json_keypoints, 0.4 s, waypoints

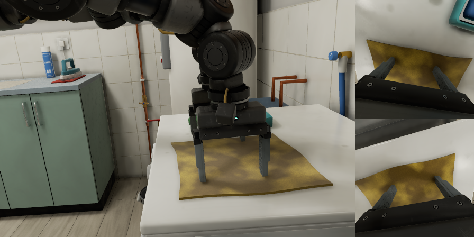R 678 -92 22, 3 0 -100, -100 0 -3, 100. L 677 80 23, 2 0 -100, 100 1 2, 100. Camera 594 -564 266, -2 96 -28, 100 0 -7
{"right": {"points": [674.8, -92.3, 141.6, 737.9, -91.9, 23.2, 617.9, -92.1, 20.1]}, "left": {"points": [674.4, 80.4, 142.5, 737.4, 80.3, 24.0, 617.4, 79.5, 21.0]}}

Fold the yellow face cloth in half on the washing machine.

{"right": {"points": [674.5, -92.7, 139.9, 734.4, -92.1, 19.9, 614.4, -92.4, 19.9]}, "left": {"points": [673.9, 78.9, 141.3, 734.3, 79.5, 21.5, 614.3, 78.9, 21.1]}}
